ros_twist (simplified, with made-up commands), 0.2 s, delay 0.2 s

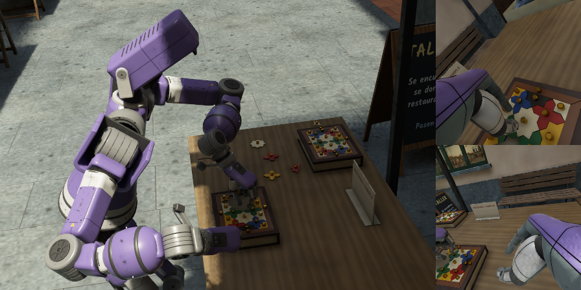R 336 -346 213, -5 71 -70, 100 7 0, 15, tips 15 26 124, 15 68 125, 6 44 74, -10 40 66. L 377 -60 103, 0 1 -100, -90 43 0, 7, tips 15 -31 125, 15 -63 125, 6 -44 74, -10 -40 66. Base. Camera 438 -1413 1135, -8 85 -51, 100 4 -9

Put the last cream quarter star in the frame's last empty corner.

right_twist: {linear: {x: 0.000, y: 0.000, z: 0.000}, angular: {x: 0.00, y: 0.00, z: 0.00}}
right_gripper: {position: 0.014}
right_thumb: {thumb_x: 0.000, thumb_y: 0.000, thumb_z: 0.000}
right_index: {index_x: 0.000, index_y: 0.000, index_z: 0.000}
right_middle: {middle_x: 0.000, middle_y: 0.000, middle_z: 0.000}
right_ring: {ring_x: 0.000, ring_y: 0.000, ring_z: 0.000}
left_twist: {linear: {x: 0.022, y: 0.068, z: 0.049}, angular: {x: -0.01, y: 0.00, z: 0.38}}
left_gripper: {position: 0.007}
left_thumb: {thumb_x: 0.000, thumb_y: 0.000, thumb_z: 0.000}
left_index: {index_x: 0.000, index_y: 0.000, index_z: 0.000}
left_middle: {middle_x: 0.000, middle_y: 0.000, middle_z: 0.000}
left_ring: {ring_x: 0.000, ring_y: 0.000, ring_z: 0.000}
cmd_vel: {linear: {x: 0.000, y: 0.000}, angular: {z: 0.00}}
